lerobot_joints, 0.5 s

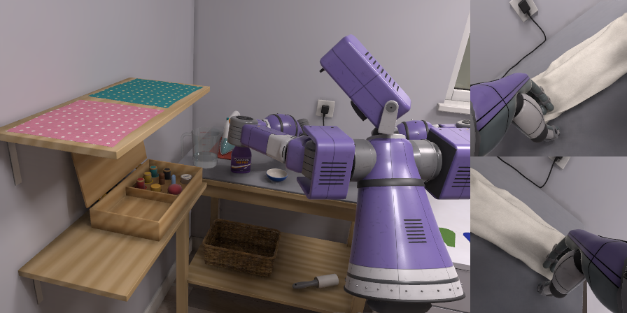R joints 125 52 -105 127 45 -82 98, 503 -170 16, 3 -1 -100, 96 -28 3, 26, tips 15 23 125, 21 64 126, 4 65 125, -13 64 122. L joints 120 40 -98 107 52 -60 63, 574 76 16, 3 -1 -100, -96 28 -3, 29, tips 15 -23 124, 21 -66 125, 4 -67 125, -13 -65 122. Torso joints 357. Base. Camera -860 556 676, 91 -12 -40, -11 -99 6
{"right_j1.pos": 125.0, "right_j2.pos": 51.6, "right_j3.pos": -105.0, "right_j4.pos": 126.7, "right_j5.pos": 45.2, "right_j6.pos": -82.2, "right_j7.pos": 98.1, "right_grip.pos": 28, "right_thumb_x.pos": 14.8, "right_thumb_y.pos": 23.2, "right_thumb_z.pos": 124.9, "right_index_x.pos": 21.0, "right_index_y.pos": 64.0, "right_index_z.pos": 125.7, "right_middle_x.pos": 3.9, "right_middle_y.pos": 65.2, "right_middle_z.pos": 125.3, "right_ring_x.pos": -12.5, "right_ring_y.pos": 63.8, "right_ring_z.pos": 122.0, "left_j1.pos": 119.7, "left_j2.pos": 40.3, "left_j3.pos": -97.6, "left_j4.pos": 107.1, "left_j5.pos": 51.9, "left_j6.pos": -60.1, "left_j7.pos": 62.8, "left_grip.pos": 30, "left_thumb_x.pos": 14.8, "left_thumb_y.pos": -22.8, "left_thumb_z.pos": 124.4, "left_index_x.pos": 20.9, "left_index_y.pos": -66.3, "left_index_z.pos": 125.3, "left_middle_x.pos": 4.1, "left_middle_y.pos": -67.3, "left_middle_z.pos": 124.9, "left_ring_x.pos": -12.5, "left_ring_y.pos": -65.4, "left_ring_z.pos": 121.5, "t1.pos": 357.3, "forward.pos": 0.0, "left.pos": 0.0, "turn_left.pos": 0.0}

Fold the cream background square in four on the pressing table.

{"right_j1.pos": 124.8, "right_j2.pos": 51.5, "right_j3.pos": -105.2, "right_j4.pos": 126.6, "right_j5.pos": 44.8, "right_j6.pos": -82.2, "right_j7.pos": 98.2, "right_grip.pos": 5, "right_thumb_x.pos": 14.7, "right_thumb_y.pos": 35.6, "right_thumb_z.pos": 124.2, "right_index_x.pos": 21.0, "right_index_y.pos": 51.8, "right_index_z.pos": 125.9, "right_middle_x.pos": 3.9, "right_middle_y.pos": 55.6, "right_middle_z.pos": 125.4, "right_ring_x.pos": -12.6, "right_ring_y.pos": 52.3, "right_ring_z.pos": 122.1, "left_j1.pos": 119.6, "left_j2.pos": 40.3, "left_j3.pos": -97.7, "left_j4.pos": 107.0, "left_j5.pos": 51.5, "left_j6.pos": -60.0, "left_j7.pos": 62.9, "left_grip.pos": 14, "left_thumb_x.pos": 14.8, "left_thumb_y.pos": -31.5, "left_thumb_z.pos": 124.5, "left_index_x.pos": 20.9, "left_index_y.pos": -57.1, "left_index_z.pos": 125.3, "left_middle_x.pos": 4.1, "left_middle_y.pos": -59.7, "left_middle_z.pos": 124.9, "left_ring_x.pos": -12.5, "left_ring_y.pos": -55.8, "left_ring_z.pos": 121.6, "t1.pos": 357.2, "forward.pos": 0.1, "left.pos": -0.1, "turn_left.pos": 0.0}
